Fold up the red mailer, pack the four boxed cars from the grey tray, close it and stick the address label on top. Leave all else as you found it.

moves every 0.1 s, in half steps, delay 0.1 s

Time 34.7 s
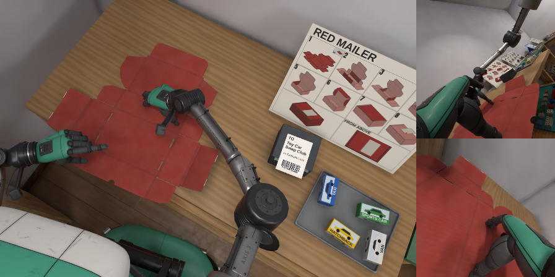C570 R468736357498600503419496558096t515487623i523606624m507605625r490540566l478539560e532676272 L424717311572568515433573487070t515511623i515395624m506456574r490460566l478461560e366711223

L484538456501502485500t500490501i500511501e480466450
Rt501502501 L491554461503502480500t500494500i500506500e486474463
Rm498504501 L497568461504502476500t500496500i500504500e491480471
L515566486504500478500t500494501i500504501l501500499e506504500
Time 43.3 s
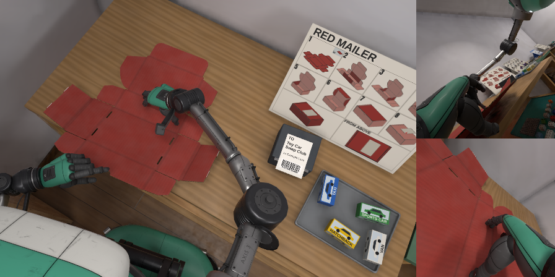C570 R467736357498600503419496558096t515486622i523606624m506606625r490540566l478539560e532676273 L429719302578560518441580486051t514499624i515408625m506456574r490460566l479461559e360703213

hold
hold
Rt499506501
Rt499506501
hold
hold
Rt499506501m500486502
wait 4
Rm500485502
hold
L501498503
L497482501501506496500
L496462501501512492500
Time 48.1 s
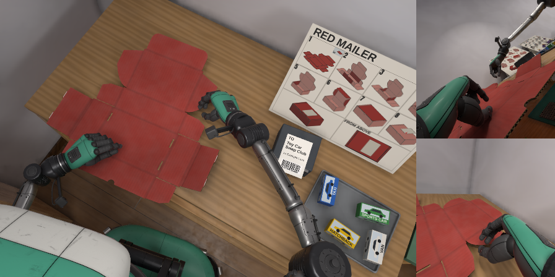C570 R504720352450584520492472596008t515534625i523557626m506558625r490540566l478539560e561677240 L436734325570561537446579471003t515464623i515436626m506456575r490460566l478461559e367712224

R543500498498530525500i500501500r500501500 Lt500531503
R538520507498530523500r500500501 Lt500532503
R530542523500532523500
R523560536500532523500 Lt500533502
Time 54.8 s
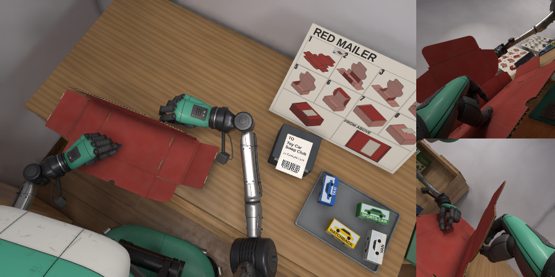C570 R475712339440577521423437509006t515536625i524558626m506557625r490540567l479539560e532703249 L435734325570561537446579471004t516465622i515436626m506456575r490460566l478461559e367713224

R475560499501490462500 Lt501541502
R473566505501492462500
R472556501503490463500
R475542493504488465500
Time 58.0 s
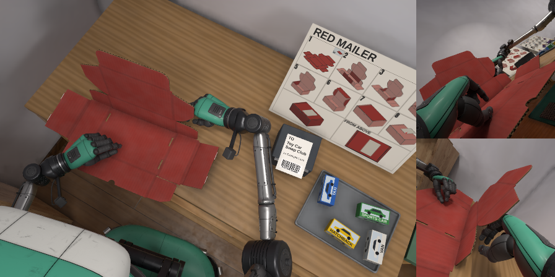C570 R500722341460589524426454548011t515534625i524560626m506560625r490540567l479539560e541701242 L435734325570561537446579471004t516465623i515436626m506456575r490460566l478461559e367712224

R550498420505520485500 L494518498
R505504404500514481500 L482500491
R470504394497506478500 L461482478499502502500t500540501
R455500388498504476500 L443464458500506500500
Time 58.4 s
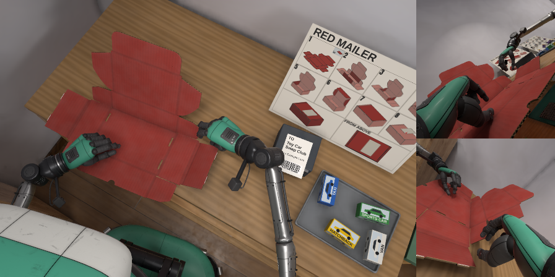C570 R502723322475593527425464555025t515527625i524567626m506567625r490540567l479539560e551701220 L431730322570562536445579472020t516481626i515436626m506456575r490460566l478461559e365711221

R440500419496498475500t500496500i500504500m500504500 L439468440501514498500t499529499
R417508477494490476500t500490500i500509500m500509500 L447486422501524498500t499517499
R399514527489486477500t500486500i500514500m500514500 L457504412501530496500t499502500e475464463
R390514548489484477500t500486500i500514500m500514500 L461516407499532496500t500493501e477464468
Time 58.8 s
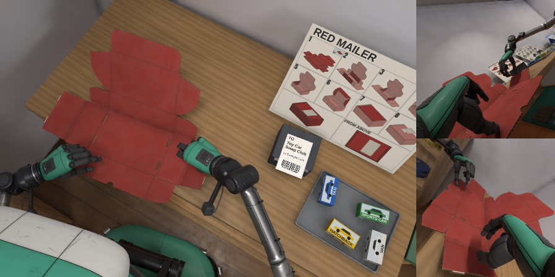C570 R485725318490597522417480552047t515516625i524578626m506578625r490540567l479539560e550701222 L421728306576560526443580481037t515499625i515436626m506456575r490460566l478461559e360703213

R388512547490482475500 L470530423499526496500t500487501e484476479
R390510541492482476500 L483544453499516497500t500481500
R398518546493486478500m500501500 L497554486t500479499
R412528562495490483500 L512550508500504500500t500484498
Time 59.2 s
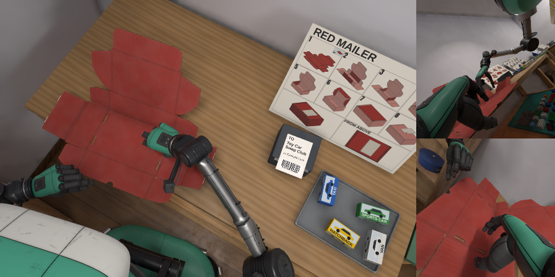C570 R467727326503599516410495544060t515510625i524584626m506584625r490540567l479539560e536704245 L418735298579559518443581486019t515481626i515436626m506456575r490460566l478461559e359701211

R435542562497492490500 L524536521t500490499
R464548547499496496500 L531518532
R487546525 L534504536
R499536508 L536500536
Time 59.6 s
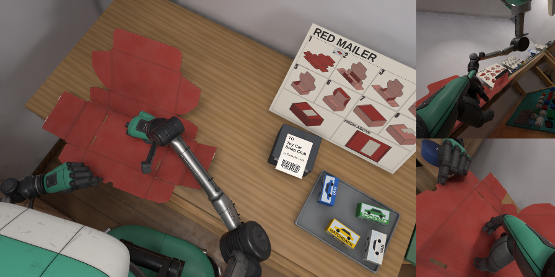C570 R458735336507599514409501540059t515509625i524583625m506584625r490540567l479539560e526703255 L424740303579559517443581487010t515471625i515436626m506456575r490460566l478461559e361707217

R504530499 L528490527
L513472517
Ri500504500 L502458511
Rt501500500i501505500 L502454513
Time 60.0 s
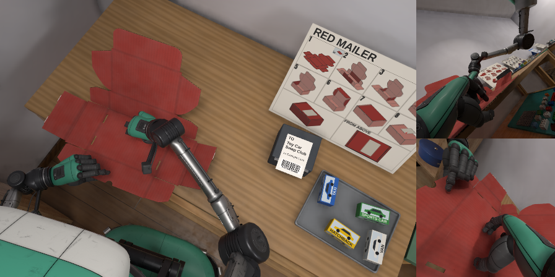C570 R457735335505599516409498540059t514509624i523581625m506584625r490540567l479539560e526703254 L427735307579559517442581487011t516472625i515436626m506456575r490460566l478461559e361708220

L505456517500498500500t499498499e486492503
Ri501506501 L506454519501496498500t499497499
Ri501506501 L506458524501490498500t499496499
L507464528499484496500t499494499
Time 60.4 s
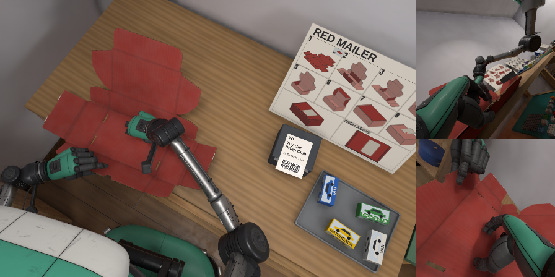C570 R457735336506599516409499541059t515509624i523582625m506584625r490540567l479539560e526703254 L428727310579558520444581485016t516477625i515436626m506456575r490460566l478461559e359707220

Ri502507501 L507468534500478494500t499491498
L509472539503476492500t498488498
Ri502507501 L510478544505476493500t498487497
L513486547505478493500t497485497e521514506
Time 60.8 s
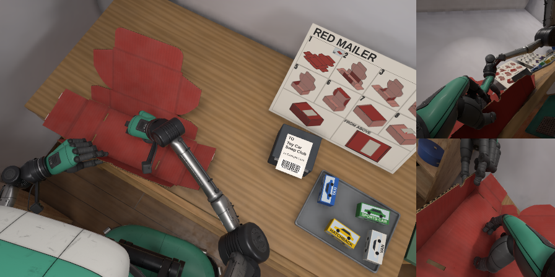C570 R457735336505599516409498541058t515510624i523583625m506584625r490540567l479539560e526703254 L430721317577554533450584478015t517476625i515436626m506456575r490460566l478461559e364709219

Ri503507500 L514496550505476493500t496486497e510512512
Rt500498500 L516506550505476493500t496488497e513512511
Ri503508500 L514516550504476495500t496493498e522514510
Rt500497500 L513520547504476495500t496496498e526516509
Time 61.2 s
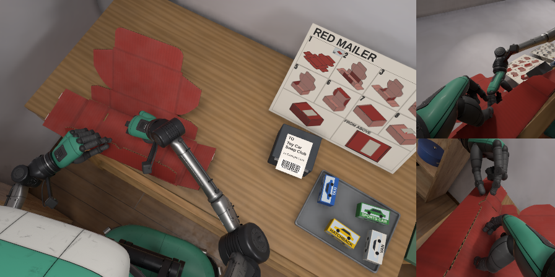C570 R458735336505599516409498541058t515511624i523583625m506584625r490540567l479539560e526703254 L433721328572549548459587473001t516462622i515436626m506456575r490460566l478461559e367711221

Ri503508500 L512526538502482494500t496500500e519514511
L508524531501488496500t497504501e510510514
Rt500496500 L503518520t497507502e504504512
Lt497510503e502502507
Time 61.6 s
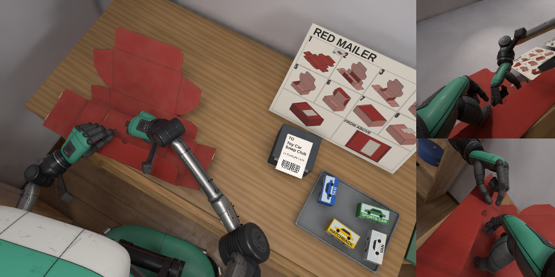C570 R458735336506599516409498541058t515511624i523583625m506584625r490540567l479539560e526703254 L434724332570547554463588471000t516459621i515436626m506456575r490460566l478461559e369713223

Ri504508500 Lt496513504
Rt500495500 Lt495516504
Ri504508500 Lt495518504
Lt495519504
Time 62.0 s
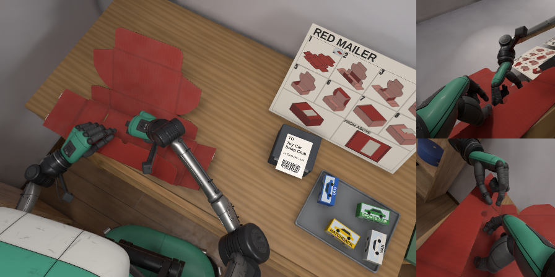C570 R458735336506599516409498541058t515511624i523584625m506584625r490540567l479539560e526703254 L434724333570547554463588471000t516460621i515436626m506456575r490460566l478461559e369713223

R501528498t500494500i504509500 Lt495521504
R496528499 L495512509t495523504 B500499499
R489528500 L488512510499498502500t495525504 B500497497
R480528501495496496500 L480512510t494526504 B500494495
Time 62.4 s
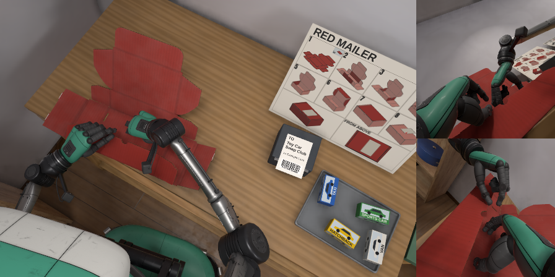C570 R457735336505599516409498542061t515508624i523583625m506584625r490540567l479539560e526703254 L434724333570547554463588471001t517462622i515436626m506456575r490460566l478461559e370713223

R473528503495494496500 L471512509499496502500t493528504 B501491493
R464528504i504510500 L462514510499496502500t493529503 B501489491
R458528504497494497500t500499500i504510500 L456516510497496501500t493530503 B501488489
R453528507497494497500 L452516510497494501500t493531502 B501486487
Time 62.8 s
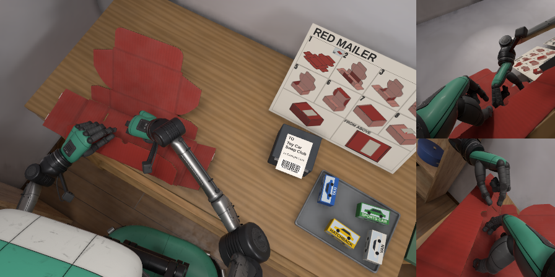C570 R458735336505599516409498541062t515507624i524584625m506584625r490540567l479539560e526703255 L434723333570547554463589472003t516464623i515436626m506456575r490460566l478461559e373712223

R449528507495492496500t500500501 L445518510497494501500t493532502e492494493 B501484486
R448528509495494496500i504510500 L445518512499494502500t493533502e489494494 B501484486
R448528509497494497500t500501500 L443518511499494502500t494533502 B501484486
R446528508497494497500i502504501m500499500 L443518511497494501500t494534502 B501484486
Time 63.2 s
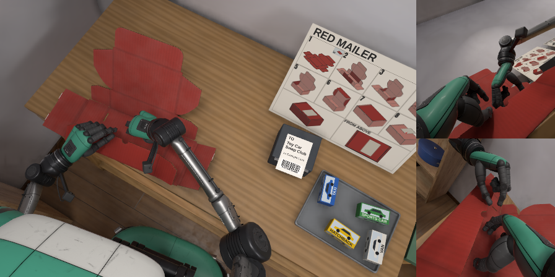C570 R458735336505599516409498541062t515508625i524585625m506584625r490540567l479539560e526701255 L435723333570546554464589472005t515466623i515436626m506456575r490460566l478461559e378711222

R448528509497492497500t501509499i500496500m500495499r500500498l500500499 L445518512497494503500t494534501 B501484486
R452528508497494497500t501518499i499491500m500491499r500500497l500500497 L448518509497494503500t494535501 B501485487
R457528508497494497500t501518499i500490500r500500497 L452520508499494502500t495535501 B501486488
R463528508t502513499i500492500m500498500r500500497l501500497 L459520509 B500488490
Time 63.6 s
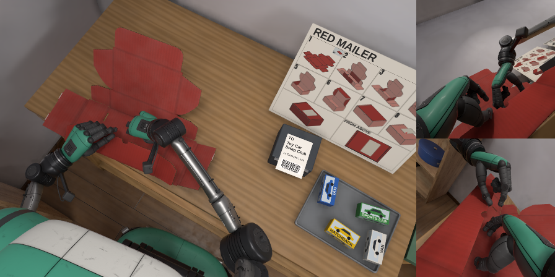C570 R458735336505599516409498541049t513516624i523585625m506577624r490540564l479539557e526699254 L435723333570546554464589472006t514467624i515436626m506456575r490460566l478461559e383710222

R473528505497496497500t502503500i501495500m500503500r500500497 L465520509497496503500t496536501 B500490491
R483528505t502497500i501496500m500505500r500500497l501500498 L472520507 B500493493
R491526501t502495500i501497500r500500497l500500498 L481520506497498503500t498535500 B501495496
R499526502t502493501m500503501r500501498l500501498 Le494498500
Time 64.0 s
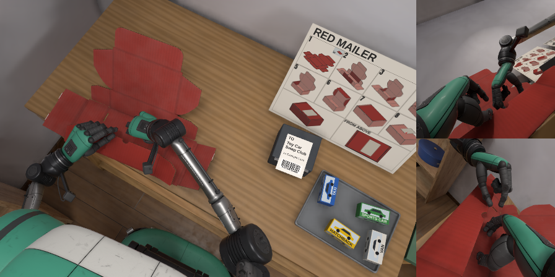C570 R458735335505599516409498541048t514520623i522585625m506581625r490540561l479540555e526698253 L435723333570546554463589472007t514468624i515436626m506456575r490460566l478461559e385710222

Rt502493501i501498500l500501500 Lt498534500
Rt501493501m500502500r499501501l500500501
Rt501492501r499500502l500500502 Lt498534501
R509526499m500501500r500500503l500499502
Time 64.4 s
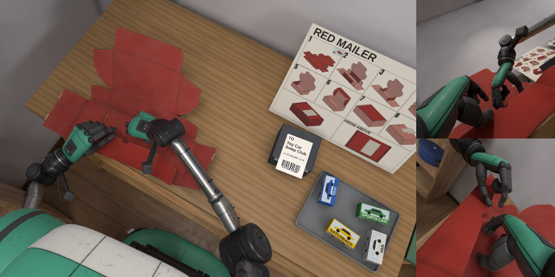C570 R457735336505599516409498541050t514519624i522584625m506583625r490540561l479540555e526698254 L435723333570546554463589472008t515469623i515436626m506456575r490460566l478461559e385709222

Rl500499502 Lt498533501
Ri501500501r500500502
Rl500500501
Rt501492501r500500501l501500501
Rr500500501
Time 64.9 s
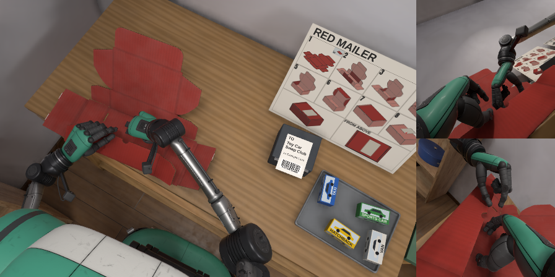C570 R457735335505599516409498541052t514517624i522584625m506583625r490540564l479539558e526698253 L435723333570546554463589472008t515469623i515436626m506456575r490460566l478461559e385709222

Lt499533501
R501510504498500499500l500500501 L493506502500500500500
R504524506496500499500e510490508 L480510495497500501500
R507532505495500496500e514488509 L474508484t498531501
R512532502495500496500e509494503 L475500468t496524500
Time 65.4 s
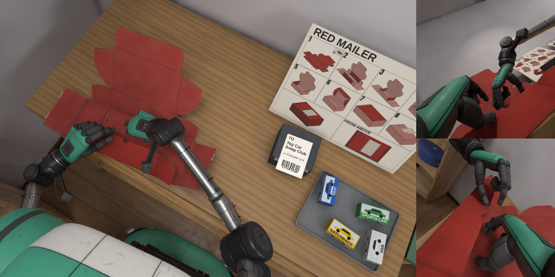C570 R457735336505599516409498540055t514513624i523583625m506583625r490540564l479539558e527696255 L432722331570547554463588471022t517483625i515436626m506456575r490460566l478461559e384708220

Re503504497 L483492460t496516500
L485490452t496505500
L487498448500500500500t498496501
L487506447t499486501e514472450
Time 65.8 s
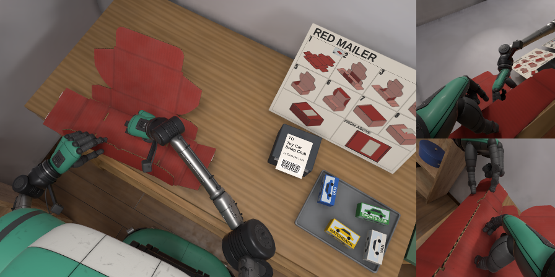C570 R457735336505599515408499540055t514513624i523583625m506583625r490540564l479539558e527696256 L428721320569547555463588471033t513494626i515436626m506456575r490460566l478461559e385703210

L481488459t502478499
L464450483t502480498
L457426519t502487498
L463430550t501494499e451494536
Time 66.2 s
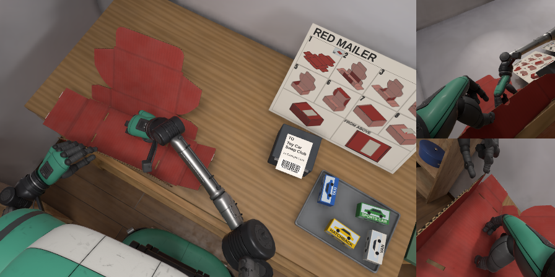C570 R457735336505599515408499540055t514513624i523583625m506583625r490540564l479539558e527696255 L422712317569547555463588471012t515473625i515436626m506456575r490460566l478461559e383698206

L476448579
L488470598
L496482607e460524598
L499486610e463518604
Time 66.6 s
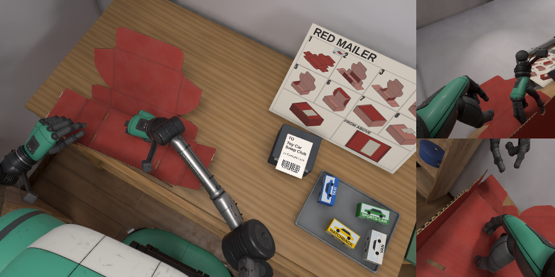C570 R457735336505599515408499540055t514513624i523583625m506583625r490540564l479539558e527696255 L419704334570547554463588471010t515471624i515436626m506456575r490460566l478461559e374701222

L497486599496500505500t500505500i500494500
L494490576487504512500t500510500i500490500
L493496549478506520500
L495498526475508523500
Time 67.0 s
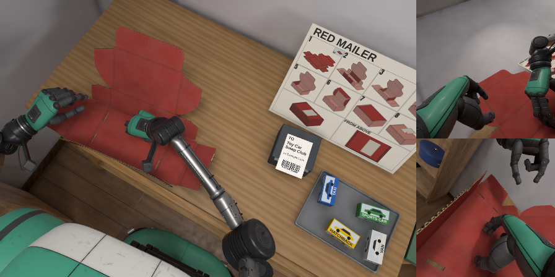C570 R457735336505599515408499540055t515513624i523583625m506583625r490540564l479539558e527696255 L418702349568556548456583466022t515479624i515428626m506456575r490460566l478461559e364698239

L496500511475510523500
L498500506473510522500e446424532
L496502505472510524500
L496504505470510523500
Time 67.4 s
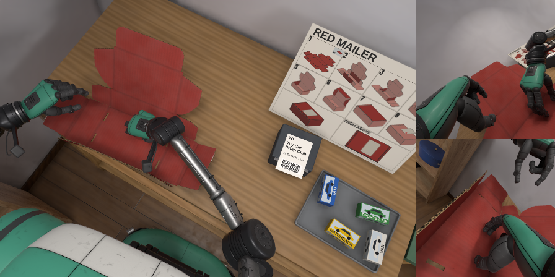C570 R457735336505599515408499540055t514513624i523583625m506583625r490540564l479539558e527696255 L417702350560573531441567456024t515481624i515426626m506456575r490460566l478461559e353683246

L491506507471508521500t500505500i500495500
L491508507470506519500t500510500i500489500
L486512510468506518500t500514500i500486500
L481514510466504518500e493466542
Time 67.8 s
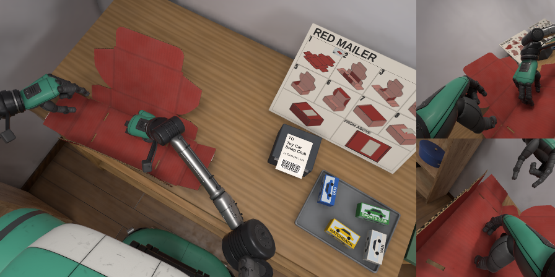C570 R457735336505599515408499540055t514513624i523583625m506583625r490540564l479539558e527696255 L414704350550586512430548447038t515490624i515416626m506456575r490460566l478461559e348672254

L477514511465504515500
L478514509466502513500
L480516510470502513500e502480541
L482514508474502512500e504488531
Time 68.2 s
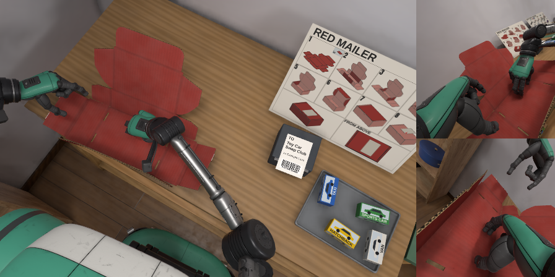C570 R457735336505599515408499540055t514513624i523583625m506583625r490540564l479539558e527696255 L409707350541591488425526439047t515496624i515411626m506456575r490460566l478461559e348666263

L487510506482502508500
hold
hold
hold
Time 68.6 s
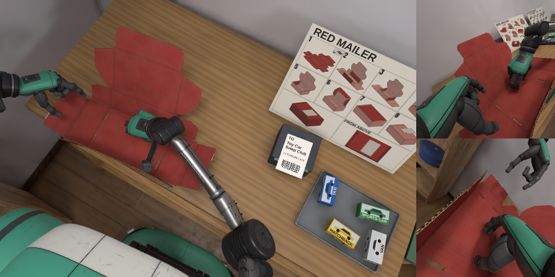C570 R457735336505599515408499540055t514513624i523583625m506583625r490540564l479539558e527696255 L408708350538591483424520438047t515496624i515411626m506456575r490460566l478461559e349665266

hold
Le503512499
L499502504e508532496
Le514552497
Le520562497
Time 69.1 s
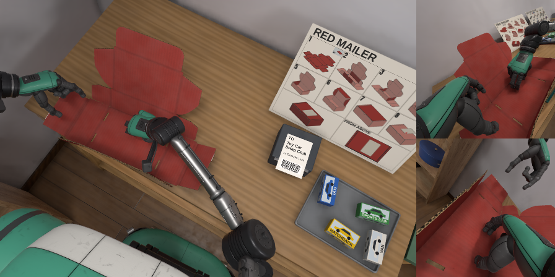C570 R457735336505599515408499540055t514513624i523583625m506583625r490540564l479539558e527696255 L408708350538591483424521438047t515496624i515411626m506456575r490460566l478461559e350671265

L501504504e526566499
Le531568503
Le537570505
Le544570507
